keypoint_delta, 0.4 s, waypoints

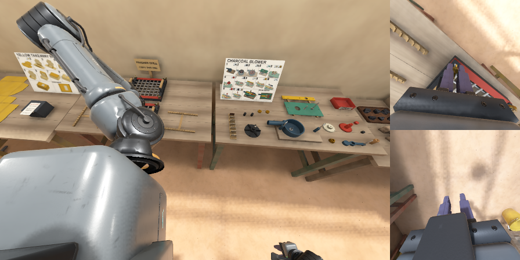R 404 837 -164, 0 100 0, 9 -1 -100, 24. L -309 707 473, 0 100 0, -91 0 -42, 13. Base. Head 85 58. Camera 1608, 0 85 53, 100 0 0

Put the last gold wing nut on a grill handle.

R501500500498499501498500501 L498507500514500506491499494 B499500500 E497500
